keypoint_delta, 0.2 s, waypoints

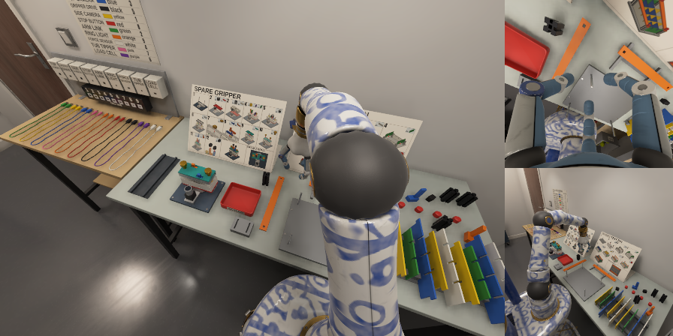R 153 508 456, 1 100 0, 96 -1 -28, 52, tips 0 -34 147, 29 17 146, -30 17 146. Base. Camera 1477, 0 75 67, 100 0 0

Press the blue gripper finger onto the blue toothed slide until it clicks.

R546500498494501489508500511i500500500m500499500 B500500500
